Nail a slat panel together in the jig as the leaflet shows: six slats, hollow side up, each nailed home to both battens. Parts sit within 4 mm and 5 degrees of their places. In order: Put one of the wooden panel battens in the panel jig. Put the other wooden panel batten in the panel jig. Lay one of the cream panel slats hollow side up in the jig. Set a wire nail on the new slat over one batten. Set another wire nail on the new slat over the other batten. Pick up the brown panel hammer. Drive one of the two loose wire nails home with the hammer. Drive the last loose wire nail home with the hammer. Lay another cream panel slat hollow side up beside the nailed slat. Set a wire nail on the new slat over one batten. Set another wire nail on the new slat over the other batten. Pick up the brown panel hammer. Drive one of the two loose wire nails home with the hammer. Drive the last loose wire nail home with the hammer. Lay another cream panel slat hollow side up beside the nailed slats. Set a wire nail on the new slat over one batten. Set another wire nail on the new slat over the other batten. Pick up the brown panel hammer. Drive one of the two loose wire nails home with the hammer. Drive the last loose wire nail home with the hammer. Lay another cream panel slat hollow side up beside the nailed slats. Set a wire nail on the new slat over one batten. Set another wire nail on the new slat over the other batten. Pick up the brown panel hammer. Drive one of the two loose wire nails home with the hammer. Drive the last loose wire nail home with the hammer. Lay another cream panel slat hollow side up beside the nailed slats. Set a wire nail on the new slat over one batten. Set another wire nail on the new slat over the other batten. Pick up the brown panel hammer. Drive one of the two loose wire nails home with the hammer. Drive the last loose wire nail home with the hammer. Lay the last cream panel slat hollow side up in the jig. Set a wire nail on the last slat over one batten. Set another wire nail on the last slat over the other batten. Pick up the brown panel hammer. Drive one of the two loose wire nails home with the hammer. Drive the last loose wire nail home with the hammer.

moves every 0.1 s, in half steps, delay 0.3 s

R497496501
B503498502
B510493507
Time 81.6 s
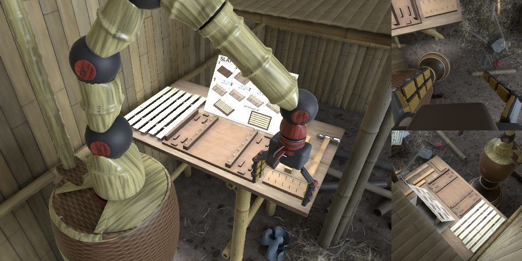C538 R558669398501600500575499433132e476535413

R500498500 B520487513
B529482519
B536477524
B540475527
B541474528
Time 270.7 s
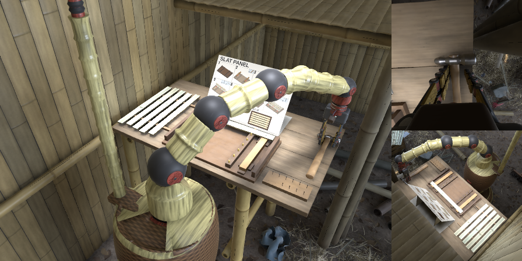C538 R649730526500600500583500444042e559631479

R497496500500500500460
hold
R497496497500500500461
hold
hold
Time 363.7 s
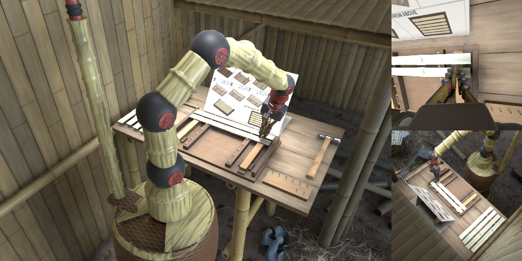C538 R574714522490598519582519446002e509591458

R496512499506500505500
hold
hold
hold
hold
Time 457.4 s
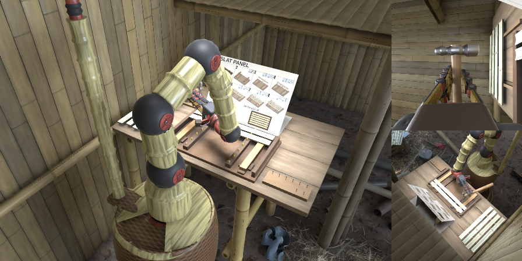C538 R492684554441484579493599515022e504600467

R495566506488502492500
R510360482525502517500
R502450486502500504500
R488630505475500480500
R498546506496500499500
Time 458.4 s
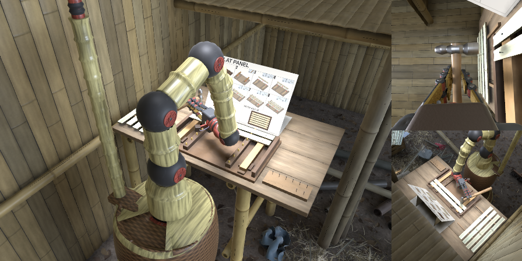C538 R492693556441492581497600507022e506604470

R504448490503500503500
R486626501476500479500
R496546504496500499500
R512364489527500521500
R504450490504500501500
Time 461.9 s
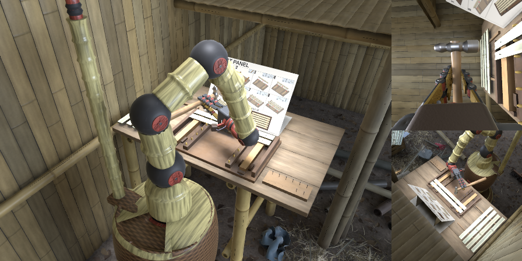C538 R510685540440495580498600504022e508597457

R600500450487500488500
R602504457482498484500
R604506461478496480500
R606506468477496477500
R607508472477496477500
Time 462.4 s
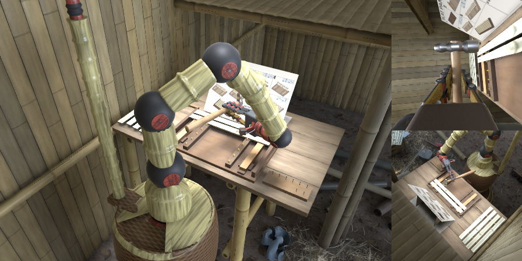C538 R537686526440511580507599492022e516596449

R608510475476496476500
R609510476476496476500
R609510476476496476500
R609510476475496478500
R609508476477496477500
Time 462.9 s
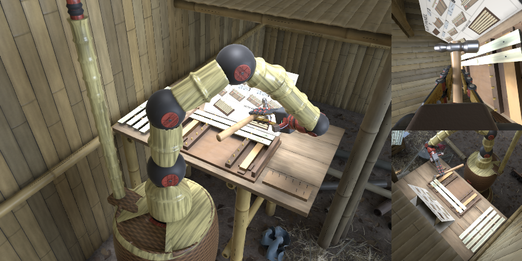C538 R565689518441539571526592471022e525597447

R609508476477496477500
R609512476476496476500
R608514481476496476500
R603518489476494473500
R595524498476494473500
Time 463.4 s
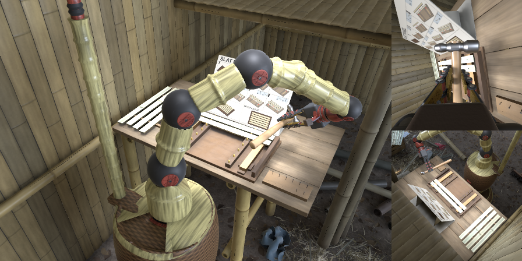C538 R594693511448564557544577453022e537601449

R580526506477492472500
R566528510477490469500
R559528515478488467500
R555530519478488467500
R557532523478490467500
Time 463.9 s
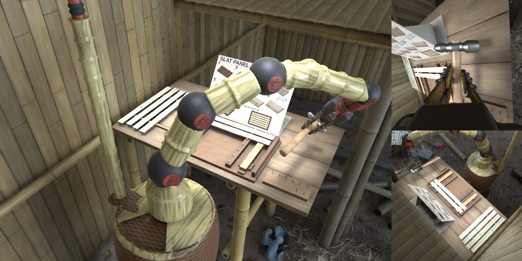C538 R619700510461584537562554442022e549610455

R555534525477490469500
R555536525478488470500
R553538525478488470500
R547542523481490470500
R539550519484492475500
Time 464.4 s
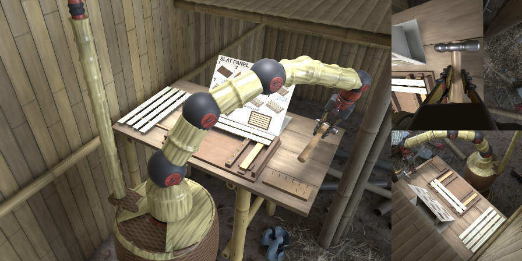C538 R634710515482597514578523441022e552615465

R522558511492494485500
R509560505
R500546500
R497526500
R497508500
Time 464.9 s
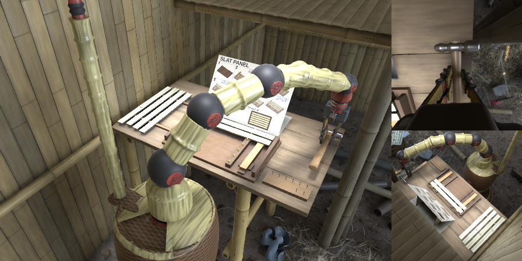C538 R644723520499600500584501446022e554624474

hold
hold
R497500500499500501520
hold
hold
hold
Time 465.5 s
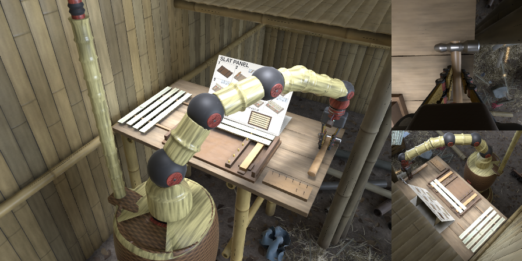C538 R645730520501600501584500446022e555626474

hold
hold
hold
hold
hold
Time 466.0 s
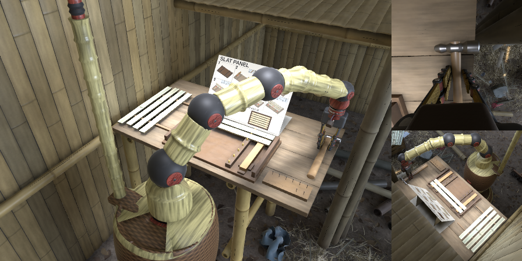C538 R645731520500600500584500446032e555627475

hold
hold
hold
R494496500
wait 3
R497480500
R499462501
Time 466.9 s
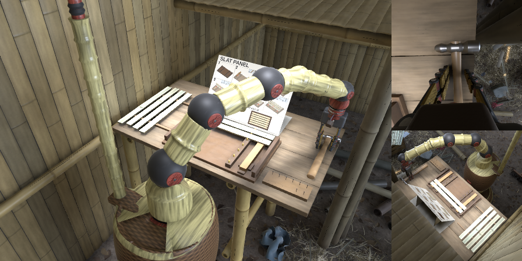C538 R644731520500600500584500446042e555627475

R505444512
R511440521500502500500
R514452523499504499500
R511468521499504499500
R505484512500502500500
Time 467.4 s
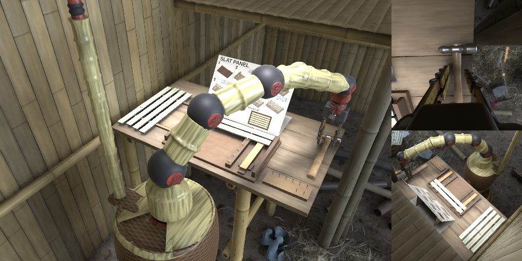C538 R645723522500600500584500446042e555625475

hold
hold
hold
hold
hold
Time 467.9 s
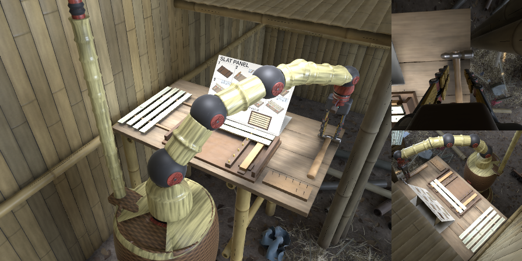C538 R648718526500600500583500444042e556627477

hold
R503512503500498500500
R507528504
R506542502500498500500
R503542500
R499536499
R496530499
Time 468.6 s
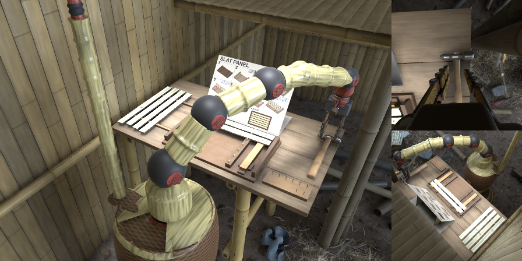C538 R649721526500600500583500445042e558629478

R497516500
hold
hold
R497494497500500500460
R497496497500500500460
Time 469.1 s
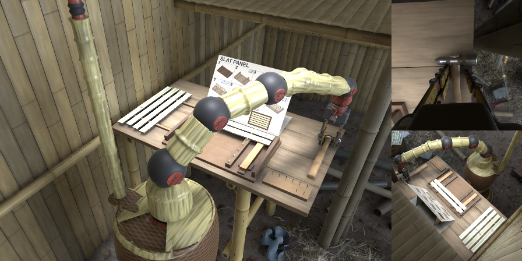C538 R649731526500600500584500445042e559634478

R497496500500500500460
hold
hold
R497496497500500500463
hold
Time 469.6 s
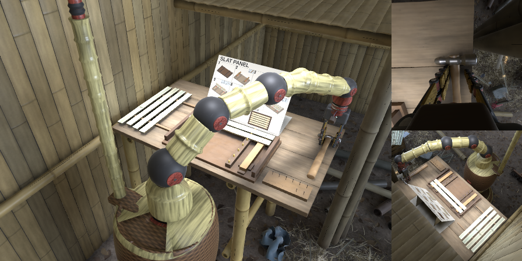C538 R650731526500600500584500445042e559634478

hold
hold
hold
hold
hold
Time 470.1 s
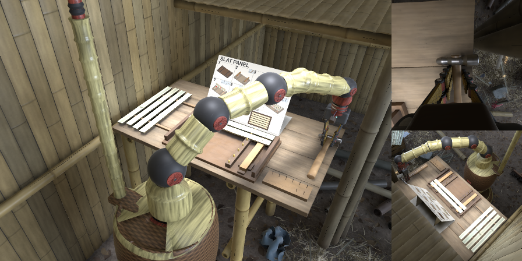C538 R650731526500600500584500445024e559634479

R497474500
R496450499
R487420494504502501500
R472408486507502507500
R455418476514506518500
R444438469520510526500
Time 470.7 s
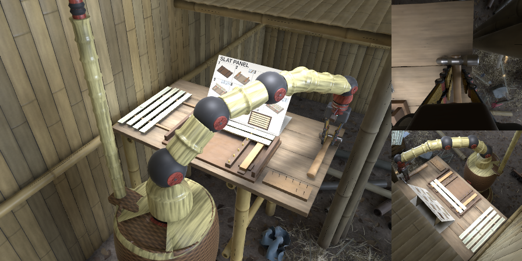C538 R650727526500600500584500445024e559632478

R435454464523510528500
R433454465523510528500
R430450465522512530500
R430452465523512531500
R430456468525510530500
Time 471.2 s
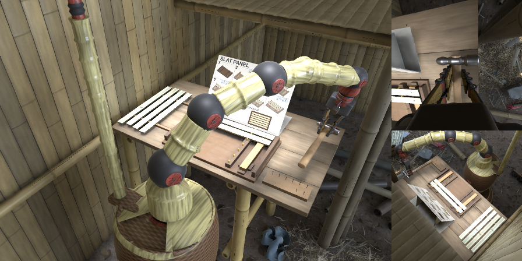C538 R638710520485598514578521441024e554618468

R427458473525510530500
R421460481523510528500
R413462490523508528500
R401466501524506527500
R393470512526504525500
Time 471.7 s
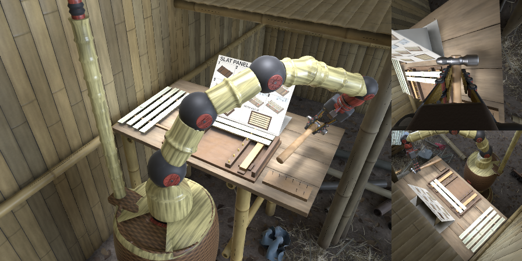C538 R620700512464586537563551442024e549609456

R388474521527504524500
R388476527527504524500
R390478528526504525500
R390480528524504524500
R390480528525504522500
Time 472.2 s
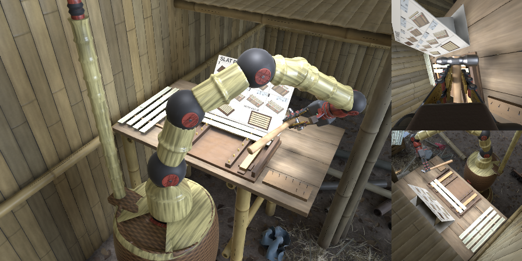C538 R595693513450566557546576453024e538600450

R388480530525504522500
R388480530527504524500
R388480530527504524500
R390480531525504522500
R392482535525504522500
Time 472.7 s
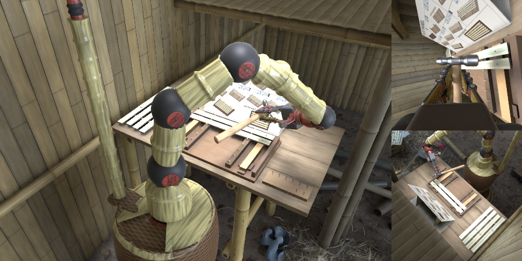C538 R566688521443540571527592470024e527595448

R393486539524504521500
R395490543522502517500
R398492549521500513500
R400494553519498512500
R402494557516498512500
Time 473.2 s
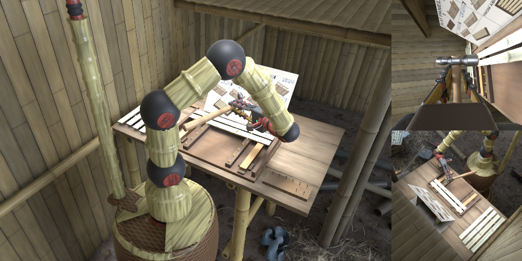C538 R541685529441514580509599489024e518595451

R403496558516498512500
R407498557518500510500
R413498554516500509500
R429498541512500508500
R451496526507498507500
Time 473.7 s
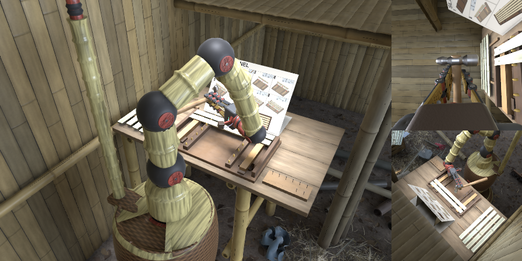C538 R512684545441492580497600508024e512597461

R475496510504500504500
Re489516498
R500496497501500501500
hold
hold
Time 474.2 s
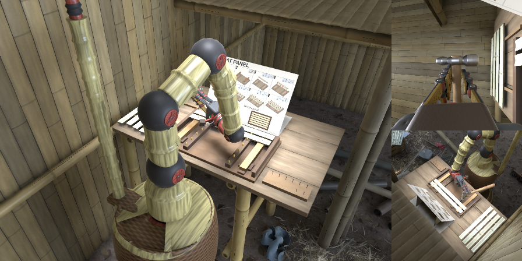C538 R496684555441481579491598517024e508601470

hold
hold
hold
hold
R503496497
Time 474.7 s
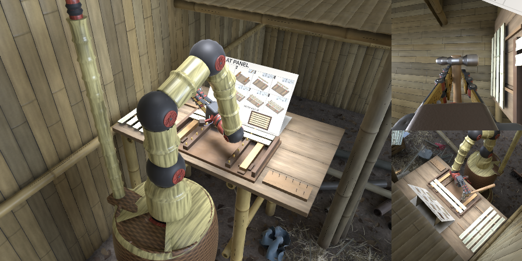C538 R496684555441481579491598517024e507602469

R504496496
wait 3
R503498500
R502524504497500497500
R494636519475500483500
R486712528459502471500
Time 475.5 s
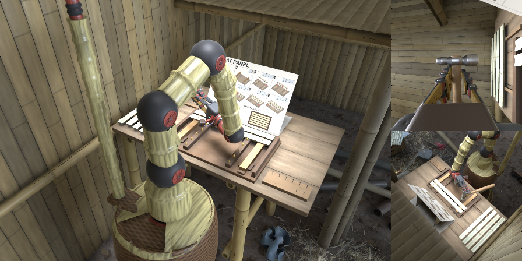C538 R497684555441481579491598517024e508602469

R496552504490500494500
R509356478524500518500
R502450486504500504500
R486628509475500480500
R499546507496500499500
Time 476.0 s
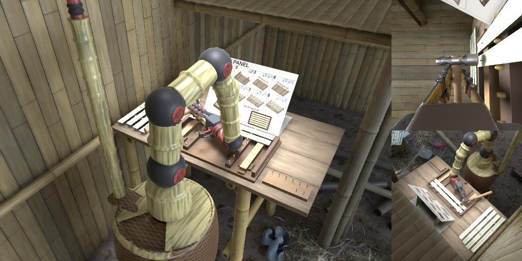C538 R496703559441493580498600507024e513611477

R513362485527500521500
R501446487503500503500
R483624504475500480500
R496544504496500499500
R515364486527500521500
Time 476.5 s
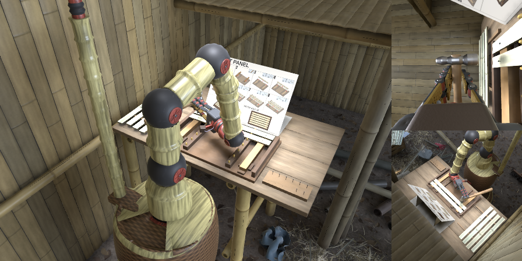C538 R497697558441490580496599510024e511607473

R502448489503500503500
R483624504475500480500
R496544504496500499500
R515364486525500520500e472460459
R502448489503500503500
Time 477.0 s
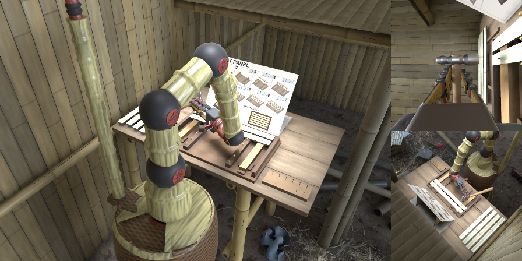C538 R496697557441493580498600508023e510605472

R483624504476498479500
R496544504496500499500
R515362486525500520500
R502446489503500503500
R483624504475500480500
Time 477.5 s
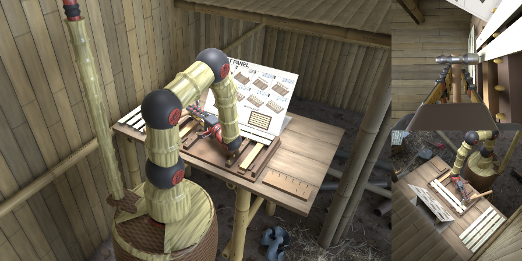C538 R494711558440499580503600504024e512611476

R496546504496500499500
R515364486527500521500
R502448489503500503500
R483626504475500480500
R495544503496500499500
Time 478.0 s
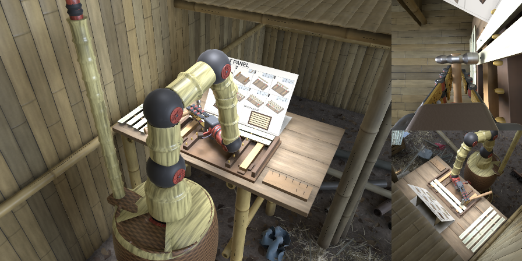C538 R496704558441493581498600507023e513612476

R513364485525500520500
R504448490503500503500
R485626505476498479500
R496544504496498499500
R513362485525500520500
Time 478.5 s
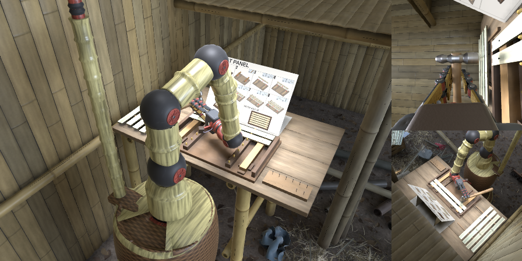C538 R496694557441489580495599511023e510607472

R504446490503502503500
R483626504475500480500
R496546504496500499500
R513364485525500520500
R502448489503500503500
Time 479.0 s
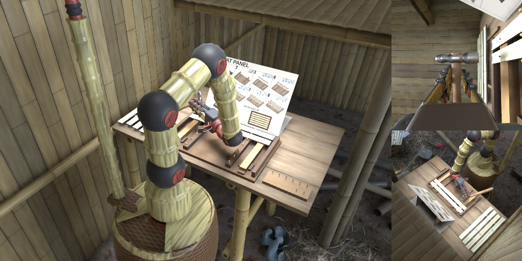C538 R494703556440496580500600505023e509605471

R483626504476498479500
R496544504496500499500
R516340485530500524500
R514314472530500521500
R500412476
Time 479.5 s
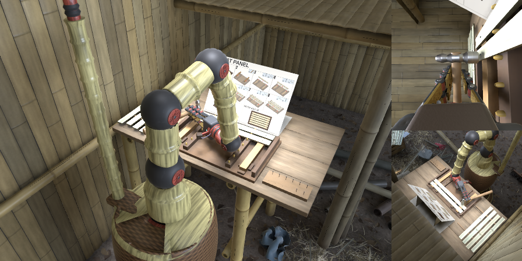C538 R493709556440500580503600502023e512611476

hold
hold
hold
hold
hold
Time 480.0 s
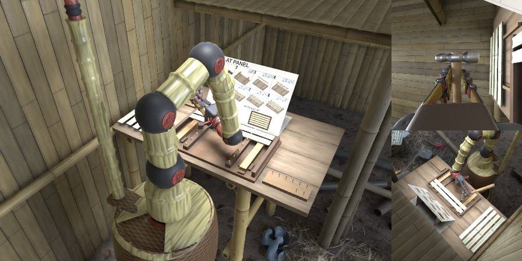C538 R495686554441481579491598517023e507603469

hold
R501494499
hold
hold
R499496501499498499500
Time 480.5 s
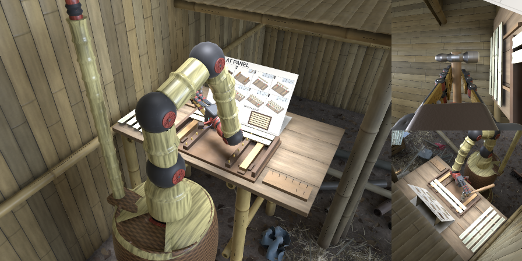C538 R495686554441481579491598517023e507603469

R496518510491498495500
R490630523470500479500
R486708525458502469500
R497552503490502494500
R510358480524502518500
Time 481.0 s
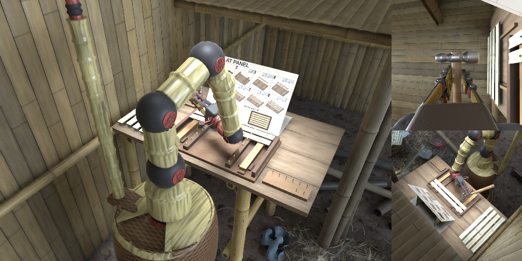C538 R495690556440487579494599512023e507603469

R503450487503500505500
R486628507476498482500
R498546506496500499500
R512362487525500520500
R502448489503500503500
